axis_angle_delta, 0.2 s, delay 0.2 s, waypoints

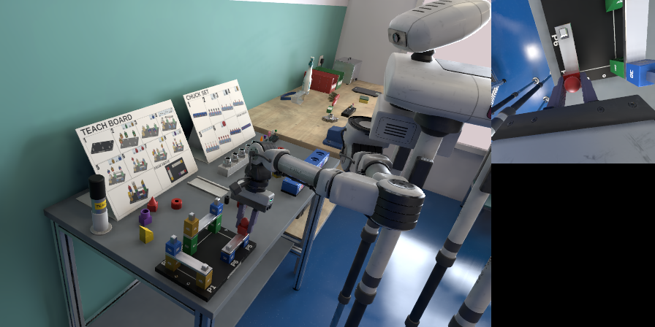R 501 247 961, 3 21 -98, 99 -16 0, 27. Base. Camera 292 1009 1579, 26 -85 -47, -93 -35 12

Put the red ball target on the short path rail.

position: 0.0 0.0 -1.1; rotation: -0.34 -0.83 -0.44 0.4; gripper: 4.6
